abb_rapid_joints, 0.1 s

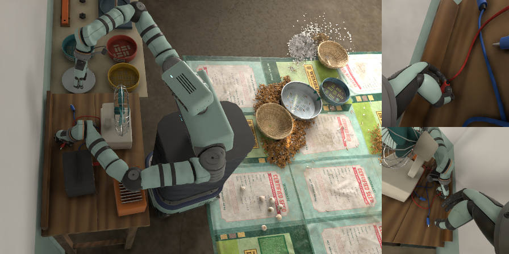R joints 100 100 -66 109 143 -75 -2, 511 -292 181, 1 0 -100, 57 82 0, 30, tips 12 18 104, 18 61 106, 3 60 105. L joints 102 18 -76 67 74 -72 56, 645 -115 -1, 15 18 -97, -77 63 0, 3, tips 15 -27 90, 16 -49 91, 5 -36 57. Torso joints 131. Base. Camera 609 563 1469, -32 -36 -87, -92 34 20
T_ROB_R: MoveAbsJ [100.2,100.0,-66.3,109.1,143.5,-74.8,-2.2], vmax, fine, tool0;
T_ROB_R: g_MoveTo 29.7;
T_ROB_R: Set_thumb [12.3,18.4,104.4];
T_ROB_R: Set_index [18.3,61.1,105.7];
T_ROB_R: Set_middle [3.0,60.3,105.2];
T_ROB_L: MoveAbsJ [102.0,17.8,-75.9,66.9,73.7,-72.0,56.0], vmax, fine, tool0;
T_ROB_L: g_MoveTo 3.1;
T_ROB_L: Set_thumb [14.8,-27.0,90.1];
T_ROB_L: Set_index [15.6,-49.1,91.2];
T_ROB_L: Set_middle [5.5,-36.4,56.9];
Set_torso [131.1];
Set_base [0.0,0.0,0.0];

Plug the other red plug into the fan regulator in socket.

T_ROB_R: g_MoveTo 30.0;
T_ROB_R: Set_thumb [12.2,18.5,104.4];
T_ROB_L: MoveAbsJ [102.8,18.1,-75.3,67.1,74.8,-72.9,55.5], vmax, fine, tool0;
T_ROB_L: g_MoveTo 0.0;
T_ROB_L: Set_thumb [14.8,-30.3,89.3];
T_ROB_L: Set_index [16.0,-45.7,90.3];
T_ROB_L: Set_middle [5.5,-36.4,54.8];
Set_base [0.2,0.1,0.0];
